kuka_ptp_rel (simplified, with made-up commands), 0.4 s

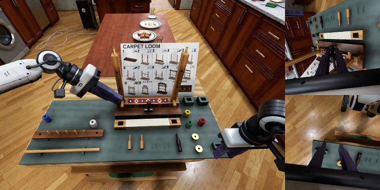R joints 28 71 -47 132 -114 88 53, 306 -299 101, 0 0 -100, -3 100 0, 42. L joints 73 50 -83 91 -62 57 -151, 496 103 190, 1 -71 -70, -4 70 -71, 17. Torso joints 406. Base. Head 0 49. Camera 148 0 612, 66 0 -75, 0 -100 0

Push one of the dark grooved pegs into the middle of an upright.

R: PTP_REL {A1 0.58, A2 -1.67, A3 -0.33, A4 -0.38, A5 -0.59, A6 1.17, A7 0.56}
L: PTP_REL {A1 -0.09, A2 -0.16, A3 0.01, A4 -0.29, A5 -0.06, A6 -0.13, A7 0.05}
L: GRIP(8.5)
